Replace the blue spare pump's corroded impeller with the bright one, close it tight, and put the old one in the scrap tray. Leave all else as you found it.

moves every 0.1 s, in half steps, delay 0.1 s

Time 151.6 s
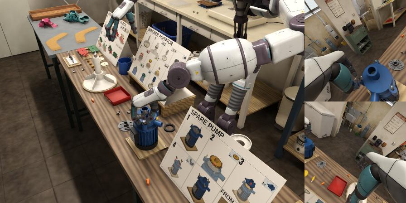C536 R459624573500600500419500441119t521487652i530630654m506630654e473595701 L486665448491600498598509515005t521460653i524424655m508446593e626579453

L500500500t500496500i501506500
Lt500496500i501506500
Lt500495500i501506500
Lt500499499i500503499
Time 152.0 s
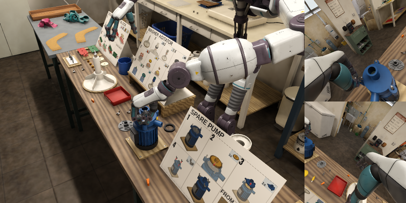C536 R459624573500600500419500441119t521487652i530630654m506630654e473595701 L487665448491600498598509515000t521456653i525431656m508446593e626579453

Lt500496498i500505497m500500498
Lt501496498m500501496
Lt501492499i501506498
Lt501492499m501500496
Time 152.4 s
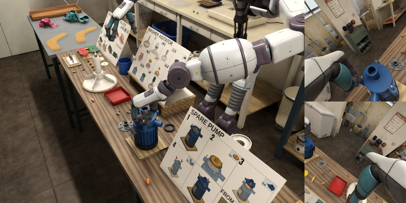C536 R459624573500600500419500441119t521487652i530630654m506630654e473595701 L487666448492600498598509515000t521455653i525434654m508446590e626579453

Li501507499m501500496
L500490500t501492498i501508498m500500496
L500474500m500500496
L499462499t501493498i501506498m500500496
